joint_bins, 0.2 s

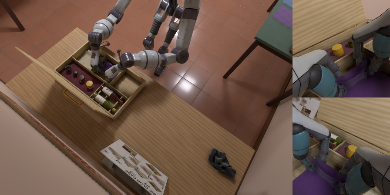R joints 55 15 -21 91 32 -76 16, 821 -85 866, -5 25 -97, 98 20 0, 1, tips 21 46 154, 30 69 156, 5 67 155. L joints 64 21 -40 89 38 -68 30, 823 12 866, -6 -25 -97, -97 24 -1, 1, tips 21 -47 154, 30 -68 156, 6 -67 155. Torso joints 483. Base. Camera 1333 599 2197, -37 -17 -91, -58 81 8

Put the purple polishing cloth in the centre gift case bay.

128 128 128 129 128 128 128 1 128 126 127 127 130 127 128 130 128 128 128 128 129 128 127 128 0 128 129 128 128 127 128 128 126 128 128 128 128 128
